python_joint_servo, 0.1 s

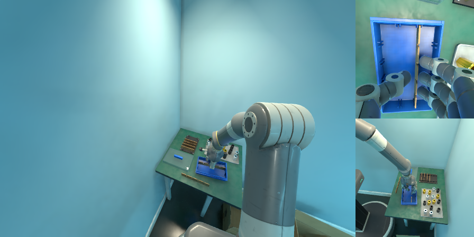R joints -12 29 1 118 -10 32 4, 545 107 876, 10 1 -100, 99 4 10, 11, tips 0 -18 176, 30 16 178, 0 16 178, -30 16 178. Torso joints 755. Base. Camera 23 183 1637, 75 25 -62, 32 -95 0
arm.servo_j([-0.209, 0.506, 0.017, 2.061, -0.177, 0.551, 0.077])
arm.gripper.move(0.011)
arm.move_thumb(0.000, -0.018, 0.176)
arm.move_index(0.030, 0.016, 0.178)
arm.move_middle(0.000, 0.016, 0.178)
arm.move_ring(-0.030, 0.016, 0.178)
torso.move(0.755)
base.move(0.000, 0.000, 0.000)

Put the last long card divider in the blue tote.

arm.servo_j([-0.302, 0.427, -0.003, 2.146, -0.179, 0.551, 0.185])
arm.move_thumb(0.000, -0.019, 0.176)
